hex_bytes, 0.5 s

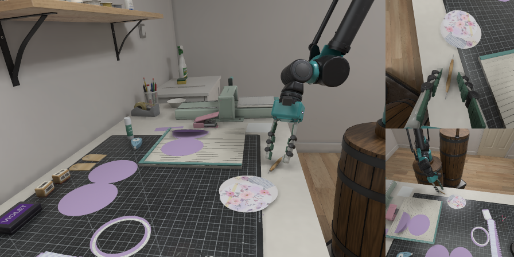R 221 362 719, -33 84 -43, -80 -1 60, 40. Camera 395, -3 34 94, 100 9 0

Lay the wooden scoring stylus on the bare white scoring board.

7CA80284F800800800A74
